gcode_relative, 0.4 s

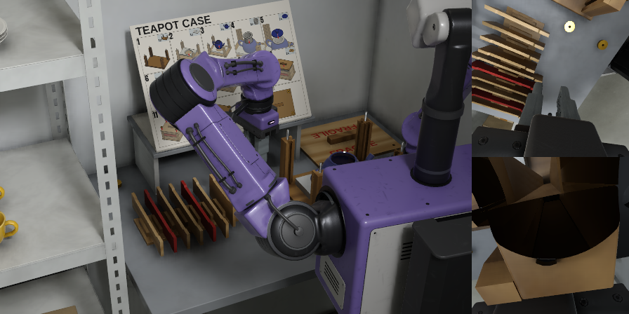R 410 -198 44, 0 0 -100, 14 -99 0, 23. L 471 173 212, 0 0 -100, -93 -36 0, 24. Base. Camera -891 627 1133, 81 -24 -54, -28 -96 1

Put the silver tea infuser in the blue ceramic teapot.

T1 G91 G1 X5.1 Y3.4 Z57.2 A0.0 B0.0 C0.0 S30.5
